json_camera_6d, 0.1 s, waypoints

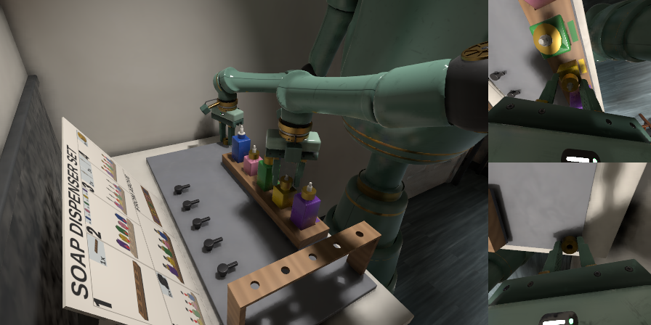R -62 -82 984, -5 84 54, -75 -39 54, 29. L 99 42 648, -5 84 54, 100 7 -3, 40. Base. Camera 493, 4 -84 -54
{"right": {"position": [-0.062, -0.082, 0.984], "rotation": [-0.660, 0.381, -0.647, -0.749, -0.388, 0.536], "gripper": 0.029}, "left": {"position": [0.099, 0.042, 0.648], "rotation": [0.063, -0.537, 0.841, 0.997, 0.074, -0.027], "gripper": 0.040}, "base": [0.000, 0.000, 0.000]}

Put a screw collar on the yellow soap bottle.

{"right": {"position": [-0.062, -0.082, 0.984], "rotation": [-0.660, 0.381, -0.647, -0.750, -0.385, 0.538], "gripper": 0.000}, "left": {"position": [0.100, 0.042, 0.647], "rotation": [0.026, -0.540, 0.842, 0.998, 0.055, 0.004], "gripper": 0.040}, "base": [0.000, 0.000, -0.001]}
